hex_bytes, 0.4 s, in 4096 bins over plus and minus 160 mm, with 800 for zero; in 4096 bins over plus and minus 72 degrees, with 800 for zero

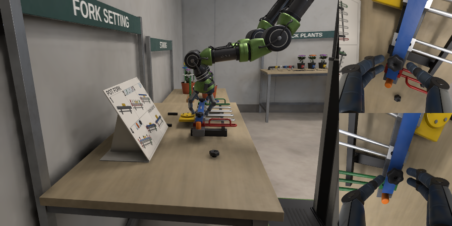R 181 281 1471, -18 98 -4, -96 -18 -23, 46, tips 0 -32 145, 12 31 146, -12 31 146. L 128 281 1134, -18 98 -1, 98 18 4, 45, tips 0 31 145, 12 -31 146, -12 -31 147. Base. Camera 396, -1 24 97, 100 4 0

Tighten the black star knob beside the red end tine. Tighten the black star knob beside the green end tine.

7E38128038018FA27EA268008008008008008008008008008247ED80780270427CA3C800800800800800800800800800800800800
